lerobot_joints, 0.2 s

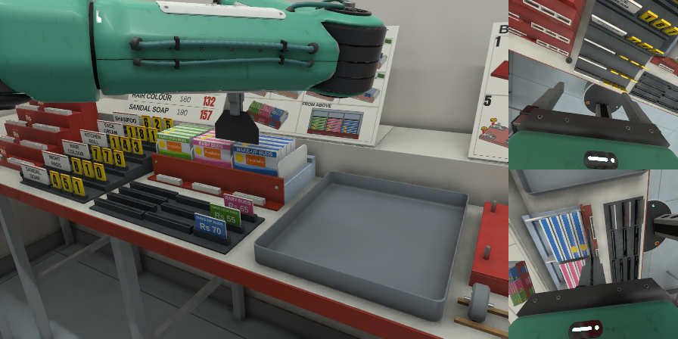R joints 80 54 -72 101 -90 102 -31, 576 -311 1035, -8 3 -100, -97 22 8, 3. L joints 76 45 -57 107 87 -115 58, 557 249 1102, 0 0 -100, 0 -100 0, 110. Torso joints 656. Base. Camera -194 -627 1226, 87 32 -38, 33 -94 -5
{"right_j1.pos": 79.8, "right_j2.pos": 53.9, "right_j3.pos": -72.0, "right_j4.pos": 100.8, "right_j5.pos": -89.9, "right_j6.pos": 102.4, "right_j7.pos": -30.6, "right_grip.pos": 2, "left_j1.pos": 76.4, "left_j2.pos": 45.5, "left_j3.pos": -57.1, "left_j4.pos": 106.8, "left_j5.pos": 87.0, "left_j6.pos": -114.7, "left_j7.pos": 57.9, "left_grip.pos": 100, "t1.pos": 656.5, "forward.pos": 0.0, "left.pos": 0.0, "turn_left.pos": 0.0}

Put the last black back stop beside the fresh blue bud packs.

{"right_j1.pos": 81.8, "right_j2.pos": 50.5, "right_j3.pos": -73.7, "right_j4.pos": 88.7, "right_j5.pos": -91.1, "right_j6.pos": 103.1, "right_j7.pos": -39.1, "right_grip.pos": 0, "left_j1.pos": 76.4, "left_j2.pos": 45.5, "left_j3.pos": -57.1, "left_j4.pos": 106.8, "left_j5.pos": 87.0, "left_j6.pos": -114.7, "left_j7.pos": 57.9, "left_grip.pos": 100, "t1.pos": 656.2, "forward.pos": 0.0, "left.pos": 0.1, "turn_left.pos": 0.0}
